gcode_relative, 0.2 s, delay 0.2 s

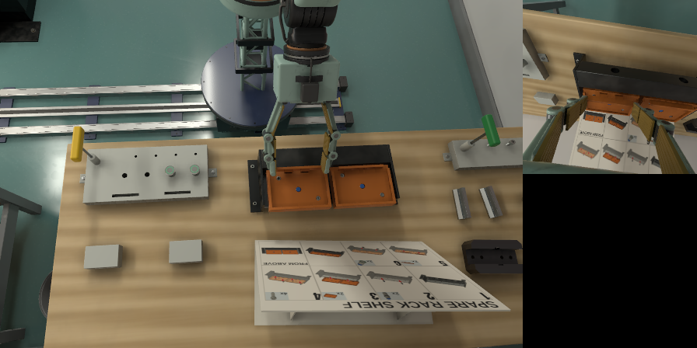R 704 43 117, 65 0 -76, 0 100 0, 110. Base. Camera 977 -108 871, -32 8 -94, 7 100 6

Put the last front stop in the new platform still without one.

G91 G1 X0.1 Y-0.5 Z-4.8 A0.0 B0.0 C0.0 S89.6
